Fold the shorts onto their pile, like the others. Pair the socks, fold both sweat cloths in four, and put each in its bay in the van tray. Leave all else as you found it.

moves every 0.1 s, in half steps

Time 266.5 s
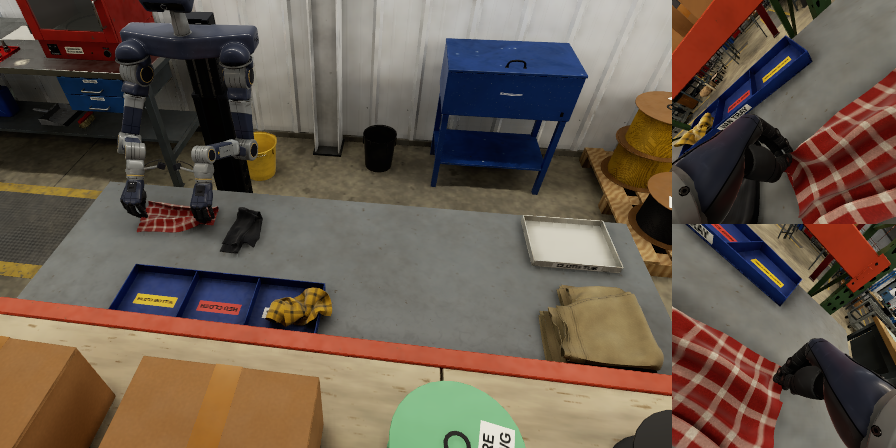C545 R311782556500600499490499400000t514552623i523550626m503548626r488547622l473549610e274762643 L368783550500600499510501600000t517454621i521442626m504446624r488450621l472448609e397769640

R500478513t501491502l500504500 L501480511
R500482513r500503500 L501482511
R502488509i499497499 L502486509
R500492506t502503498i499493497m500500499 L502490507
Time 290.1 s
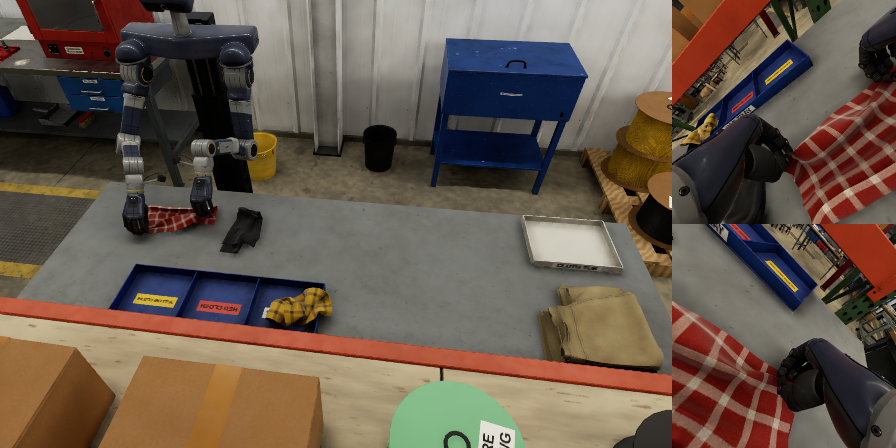C545 R313792545500600499502499400003t517545619i521561623m504565623r487567622l472569610e275760639 L369779552500600499510501600000t517454621i521442626m504446624r488450621l472448609e397769639

R501506504t499489505i500503502
Rm500500501r500496500l500496499
Rt499494502r500497500l500496499
R501510502i500503501m500500501
Rt500493502i500504501m500501501r500500499l500501500
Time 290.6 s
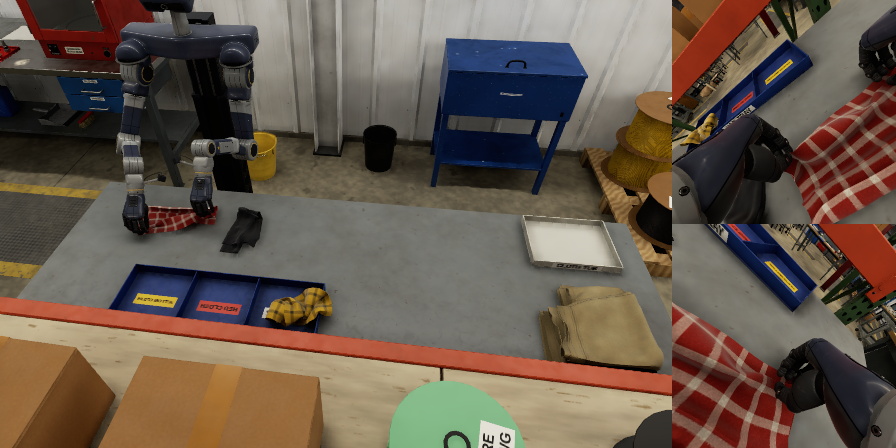C545 R313792545500600499502499400009t516538622i521561623m504564624r487562622l472563609e275760639 L369779552500600499510501600000t517454621i521442626m504446624r488450621l472448609e397769640

R500508506t500491502m500502501r500503500l500504501
Rt499489503i500505502m500503502r500506500l500506500
R500508506t499492503i500503502m500501502r500503500l500502500
Rt499497501i500504501m500502501r500497500l500497500
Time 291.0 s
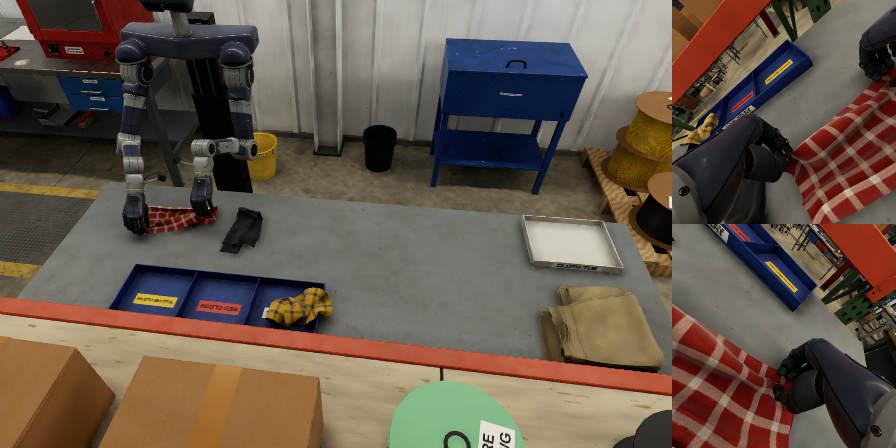C545 R313792546500600499502499400015t516534623i521563625m504565625r487566622l472568609e275761639 L369779552500600499510501600000t517454621i521442626m504446624r488450621l472448609e397769639

R500510506t500504499i501500500m500499500r500495500l500495500
R500510508t501511497i500495499m500497499r500495500
Rt502518494i500491498m500494499
R500508506t503527487i499486495m500492497
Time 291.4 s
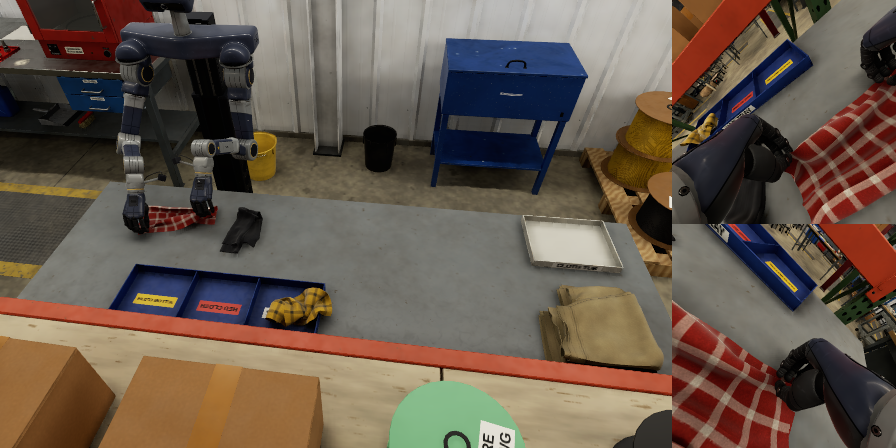C545 R313792546500600499502499400001t517544620i521558623m504561624r487560622l472563609e275761639 L369779552500600499510501600000t517454621i521442626m504446624r488450621l472448609e397769639

R500506506t503526485i499485494m500492497r500499500l500498500
R500506508t503522487i499485494m500493498r500498500l500497500
Rt504518489r500498500
Rt500484507i501504502m500504503
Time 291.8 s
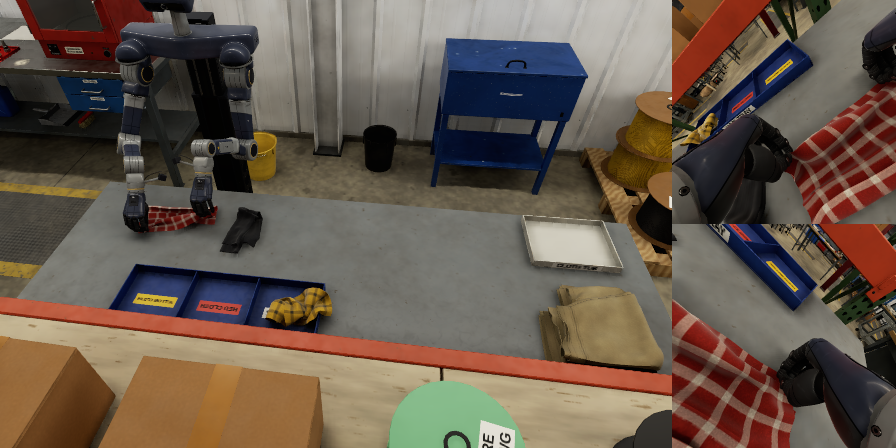C545 R313792547500600499502499400000t515553617i520558623m504555622r487559622l472560609e276761640 L369778552500600499510501600000t517454621i521442626m504446624r488450621l472448609e397769639

R500500500500500500500i501501502m500502503
R500500500
Rt500495502i500500501m500502501r500499500l500499500
Rt501513496i500495498m500498499r500497500l500497500
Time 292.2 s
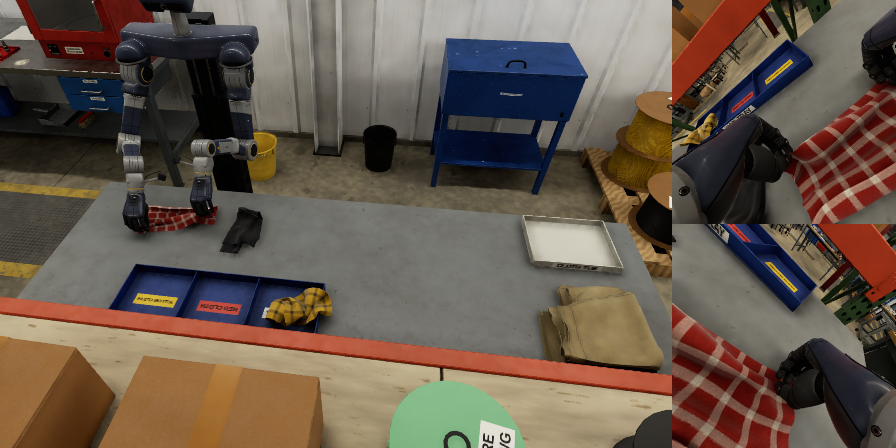C545 R313791546500600499502499400002t515541623i521558625m504557625r487558621l472560609e275761640 L369779552500600499510501600000t517454621i521442626m504446624r488450621l472448609e397769639

Rt503526488i499488495m500494497r500497500
R501500504t503526487i499488494m500493496
R501496504t503517491i499490496m500495498r500498500l500498500
R499492502500502500500t503512494i500490496m501497499r500499500
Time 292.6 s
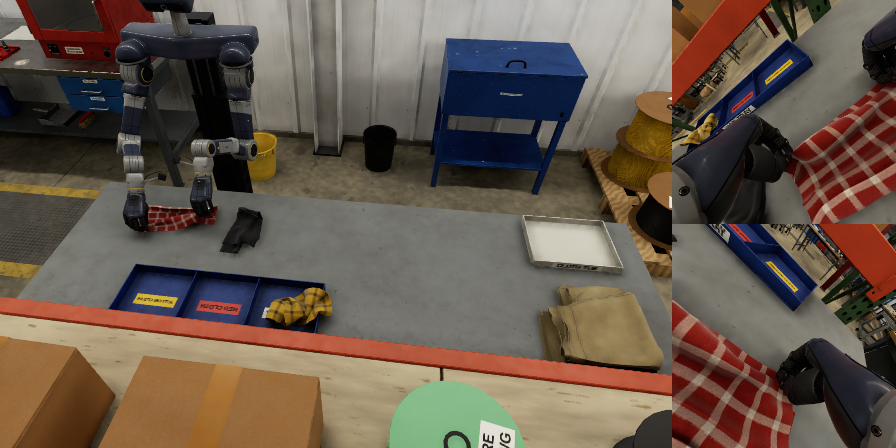C545 R313791547500600499502499400000t515551619i520558624m504554623r487555622l472557609e275761640 L369779552500600499510501600000t517454621i521442626m504446624r488450621l472448609e397769640

R499486502t503510496i500491497m501498500
R501500502500500500500t500487505i500498501m500502502r500502500l500502500
R501508502
Rt500495503i499500500r500498500l500499500
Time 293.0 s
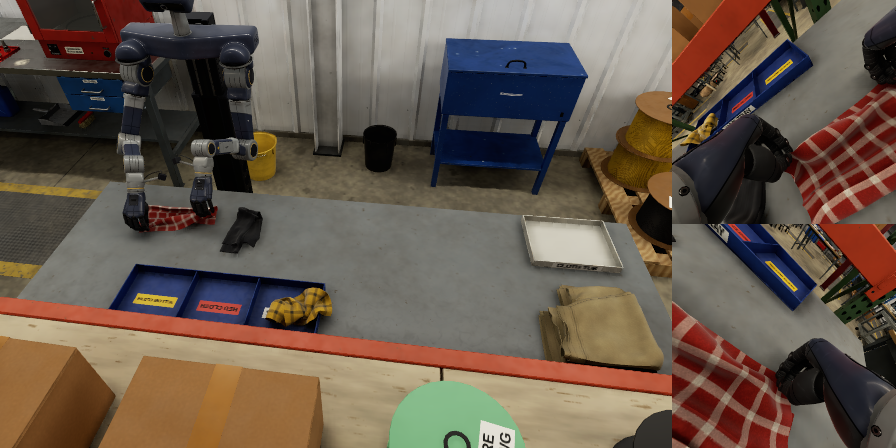C545 R313791547500600499501499400000t515544623i521556625m504555625r487556621l472557609e276761640 L369779552500600499510501600000t517454621i521442626m504446624r488450621l472448609e397769640

Rt501510497i500496498m500497499l500497500
Rt503520492i500492496m500494498r500496500
Rl501497500
Rt502509496i500494498m500497499
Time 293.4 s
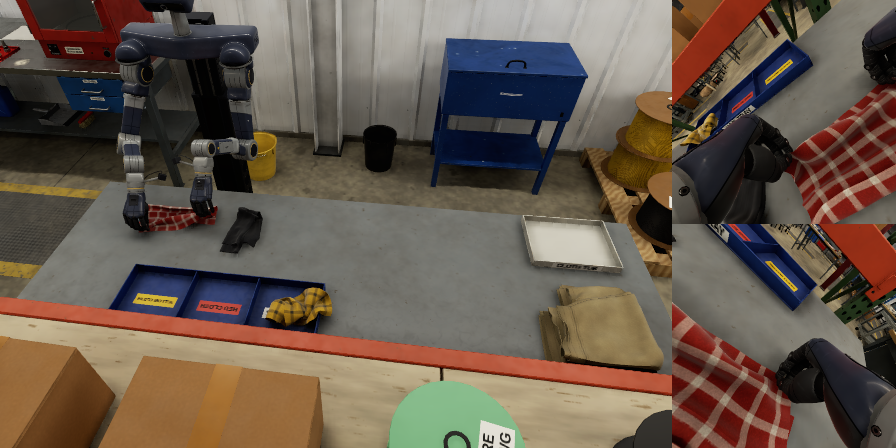C545 R313791547500600499501499400000t515549622i521556625m504553624r487552622l472554609e276761640 L369779552500600499510501600000t517454621i521442626m504446624r488450621l472448609e397769640

Rt501504499i499496499m501499500
Rt501501500i499498500m501500500
R499498502t501504499i499496499
R499496502t502517492i499489496m500495498r500499500
R499492504t505530482i499482492m500491495
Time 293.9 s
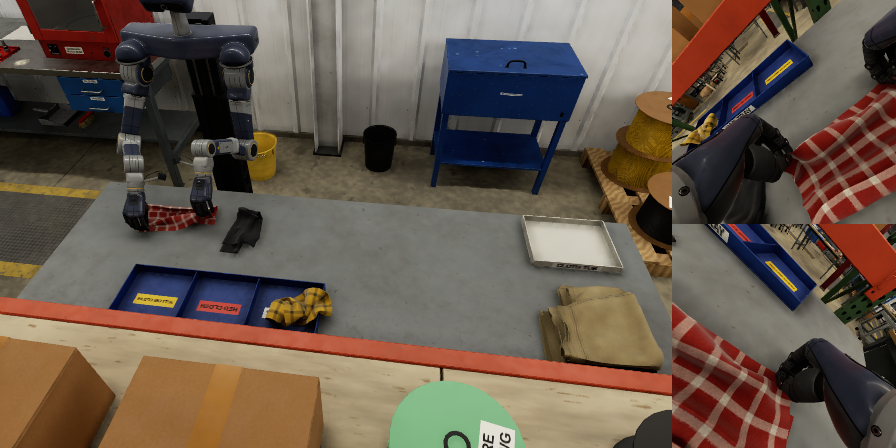C545 R313791547500600499501499400000t515549622i521557625m504553625r487551622l473553609e276761640 L369779552500600499510501600000t517454621i521442626m504446624r488450621l472448609e397769640

R498488506498500499500t506534478i499479490m500490495
R498486508498502499500t506532479m501490495
R498486508
R498486506500502500500i499478489l500499500
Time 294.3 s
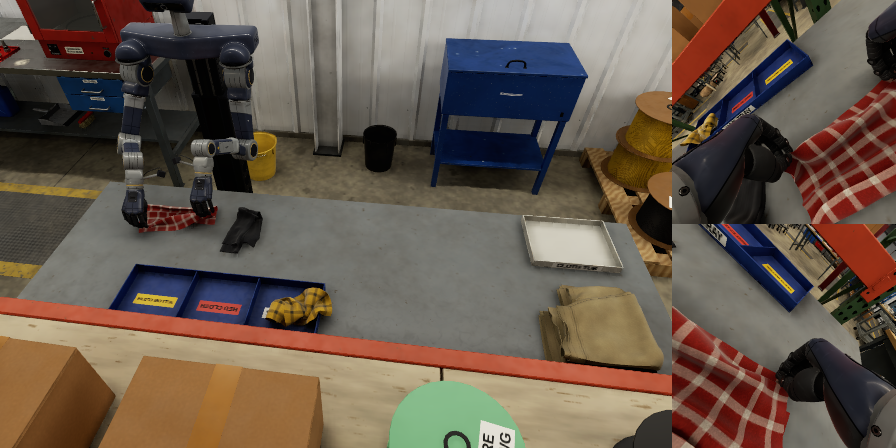C545 R313788548500600498500498400000t514553621i521557625m504551624r487551622l473553609e275761640 L369779552500600499510501600000t517454621i521442626m504446624r488450621l472448609e397769640

R498486506m501491495r500499500
R500486508
R500486508500502500500
R498490508
